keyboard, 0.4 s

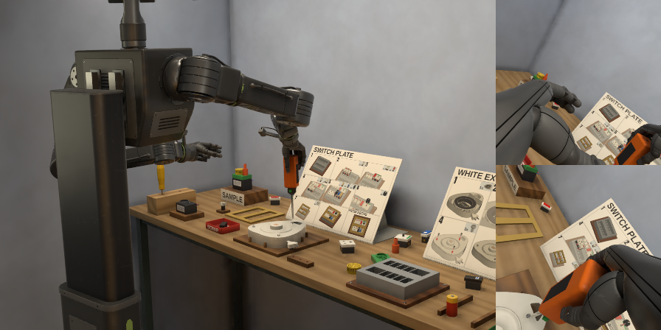R 129 424 2052, -2 100 -1, 38 2 92, 37, tips 11 18 104, 18 67 107, 2 66 105, -10 66 102, -23 66 92. L -106 358 2021, 96 25 9, 7 7 -99, 70, tips 12 2 104, 20 -81 105, 5 -81 105, -8 -34 55, -18 -33 50. Base. Camera 669, -1 20 98, 100 3 0

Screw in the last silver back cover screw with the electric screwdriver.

R> a1 f10 w2 x16
